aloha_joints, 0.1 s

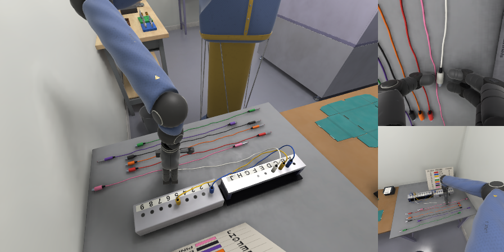R joints 87 26 -114 80 -73 -2 128, 836 -217 18, -4 -16 -99, 95 28 -8, 25, tips 0 -24 158, 15 23 160, -15 23 160. Torso joints 793. Base. Camera 1154 -40 652, -66 -17 -73, -19 98 -5
[1.523, 0.448, -1.996, 1.389, -1.279, -0.032, 2.234, 0.16, 0.000, -0.024, 0.158, 0.015, 0.023, 0.160, -0.015, 0.023, 0.160, 0.793, 0.000, 0.000, 0.000]

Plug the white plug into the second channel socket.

[1.513, 0.444, -1.997, 1.379, -1.273, -0.035, 2.228, 0.17, 0.000, -0.024, 0.158, 0.015, 0.023, 0.160, -0.015, 0.023, 0.160, 0.793, 0.000, 0.000, 0.000]
